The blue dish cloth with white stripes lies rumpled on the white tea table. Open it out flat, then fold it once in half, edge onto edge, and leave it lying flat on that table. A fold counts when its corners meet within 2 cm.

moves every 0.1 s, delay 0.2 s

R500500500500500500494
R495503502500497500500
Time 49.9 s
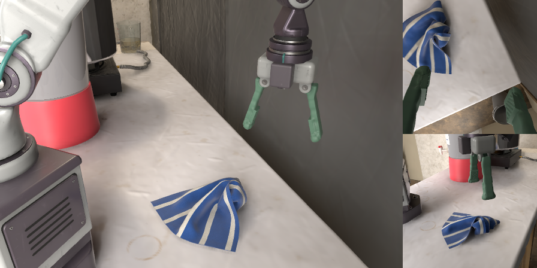C527 R534574390500600499591500458100

R487509504500494500484
R479515507500489500500
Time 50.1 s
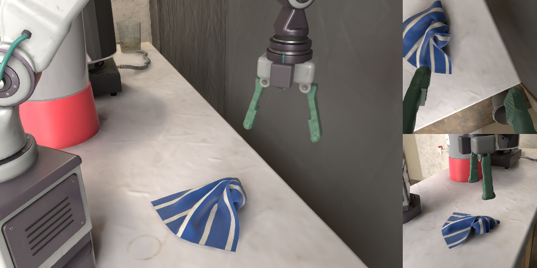C527 R533575390500600499591500460094

R472520509500485500487
R467523511500483500500
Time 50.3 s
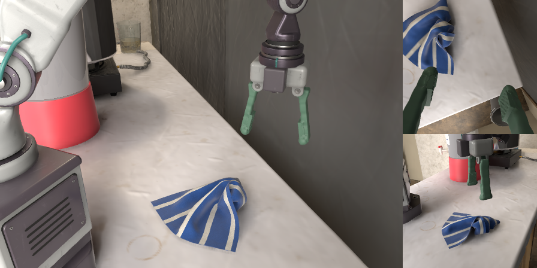C527 R529578391500600499594500467083

R466524511500482500487
R465524511500482500500
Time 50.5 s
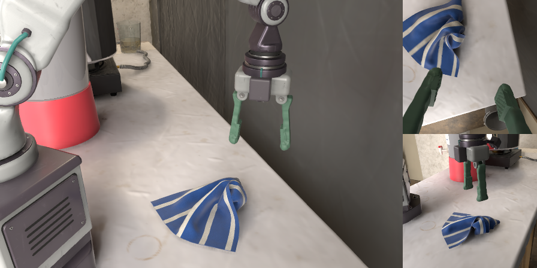C527 R521583394500600499598500479071

R465524511500482501488
R466524511500482501500
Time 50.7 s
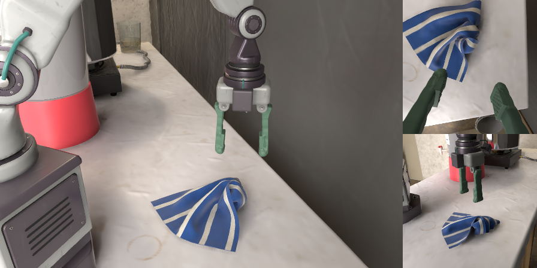C527 R514589396501600499600499493060

R466524511500482500487
R466524511500482500500
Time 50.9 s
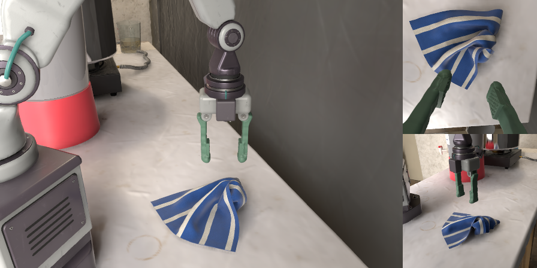C527 R506594399500600499600500507049

R466524511500482501487
R466524511501482501500
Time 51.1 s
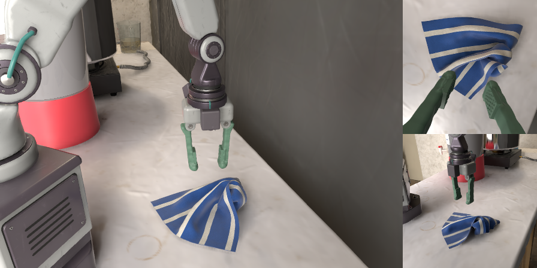C527 R498599401501600499598500521037

R467525511501482500493
R472526510500484500500
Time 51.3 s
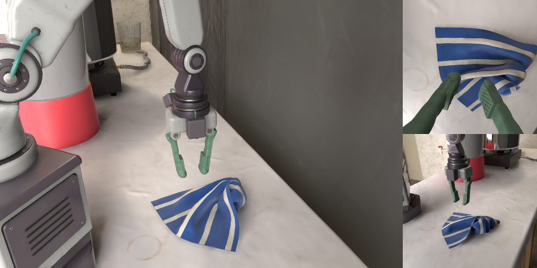C527 R491605404500600500594500534026

R478527508500488500500
R486528505500492500500
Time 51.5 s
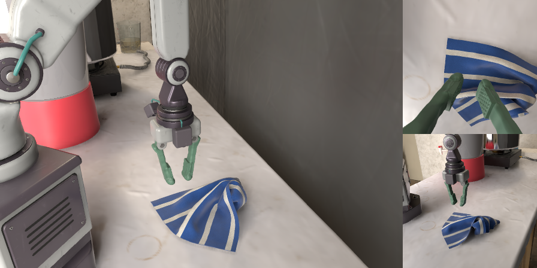C527 R484611406500600500589500546020

R493528502
R498523501
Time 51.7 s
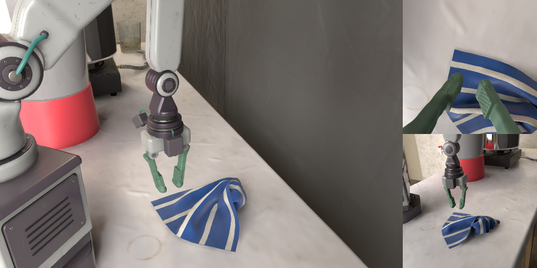C527 R481617407500600500586500551020

R499516501
R500509500
